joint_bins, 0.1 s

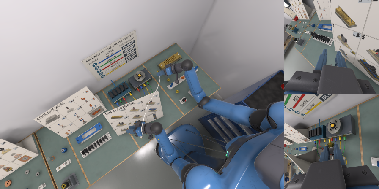R joints -6 33 104 29 -96 21, 661 -46 262, 50 53 -68, 15 -83 -54, 16. L joints -1 -5 137 -44 -92 -9, 449 364 191, 46 69 -56, 33 -72 -61, 27. Torso joints 652. Base. Camera 316 291 1157, 30 -14 -94, -56 -83 -5

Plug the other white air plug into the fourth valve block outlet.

128 128 128 128 128 128 1 128 128 128 128 128 128 74 128 128 128 128
